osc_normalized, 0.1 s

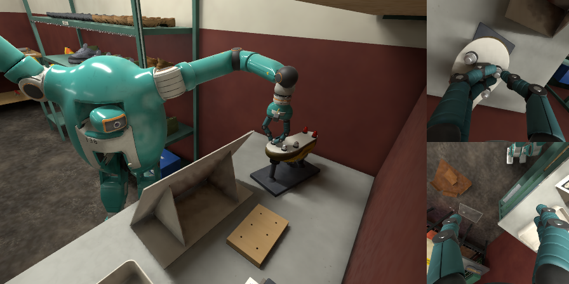R 365 -306 467, 0 0 -100, 0 100 0, 126, tips 0 -75 146, 12 74 147, -12 74 147. L 148 635 198, -1 1 -100, -52 -85 0, 6, tips 0 13 145, 12 -10 146, -12 -9 146. Base. Camera 850 334 600, -86 8 -51, 7 100 4

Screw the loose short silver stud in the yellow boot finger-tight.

[0.000, 0.000, 0.000, 0.000, 0.000, 0.000, -1.00, 0.000, 0.000, 0.000, 0.000, 0.000, 0.000, 0.000, 0.000, 0.000, 0.000, 0.000, 0.056, 0.000, 0.000, 0.000, 0.86, 0.000, 0.009, 0.002, 0.000, -0.008, 0.001, 0.000, -0.013, 0.000, 0.000, 0.000, 0.000]
